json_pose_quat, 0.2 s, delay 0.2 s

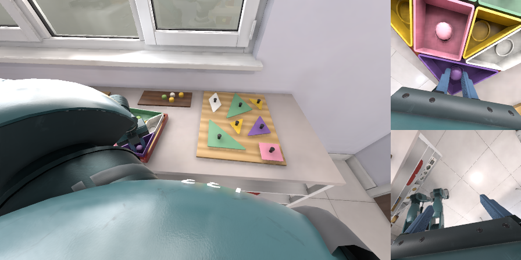R 287 -385 310, 0 0 -100, 0 -100 0, 110. L 185 429 38, 0 0 -100, 95 -30 0, 26. Base. Head 40 50. Camera 88 49 526, 49 41 -77, 64 -77 0
{"right": {"position": [0.287, -0.385, 0.310], "rotation": [0.000, 1.000, 0.000, 0.000], "gripper": 0.110}, "left": {"position": [0.185, 0.429, 0.038], "rotation": [0.001, -0.806, -0.592, 0.002], "gripper": 0.026}, "base": [0.000, 0.000, 0.000], "head": [0.697, 0.872]}

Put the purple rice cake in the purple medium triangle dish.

{"left": {"position": [0.186, 0.429, 0.037], "gripper": 0.024}}
